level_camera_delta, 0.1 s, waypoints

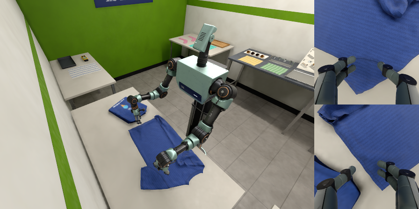R -167 1007 910, 20 97 -9, -1 -9 -100, 50, tips 0 -34 146, 12 33 147, -12 33 147. L 24 1010 451, -4 98 20, 76 16 -63, 50, tips 0 34 146, 12 -33 147, -12 -33 147. Base. Camera 1895, 0 67 75, 100 0 0

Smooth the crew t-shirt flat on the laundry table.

R476508476501480508498t500501500i500499500m500499500 L464507492490529505498t500499500i500501500m500501500 B499500500
